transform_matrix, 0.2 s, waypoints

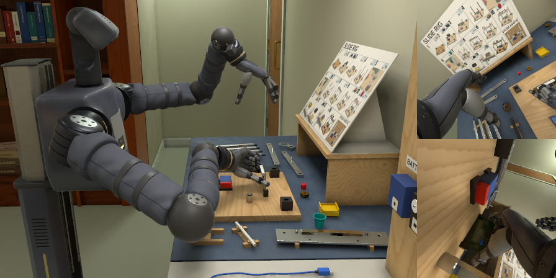R 535 4 883, 90 -6 -43, 3 100 -7, 71, tips 16 -12 123, 15 105 124, 6 43 74, -10 40 64, -21 39 59. L 532 164 1080, 0 0 -100, -100 0 0, 96, tips 15 12 123, 21 -106 124, 4 -106 125, -13 -107 122, -28 -104 102. Base. Camera 362 -1112 1362, 1 95 -30, 100 -2 -2
right matrix: -0.435 0.029 0.900 0.535 -0.054 0.997 -0.058 0.004 -0.899 -0.074 -0.432 0.883; gripper: 0.071; thumb: 0.016 -0.012 0.123; index: 0.015 0.105 0.124; middle: 0.006 0.043 0.074; ring: -0.010 0.040 0.064; little: -0.021 0.039 0.059
left matrix: 0.000 -1.000 0.000 0.532 -1.000 0.000 0.000 0.164 0.000 0.000 -1.000 1.080; gripper: 0.096; thumb: 0.015 0.012 0.123; index: 0.021 -0.106 0.124; middle: 0.004 -0.106 0.125; ring: -0.013 -0.107 0.122; little: -0.028 -0.104 0.102
base: 0.000 0.000 0.000

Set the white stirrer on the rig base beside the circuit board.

right thumb: 0.016 -0.012 0.124; ring: -0.010 0.040 0.065; little: -0.021 0.039 0.060
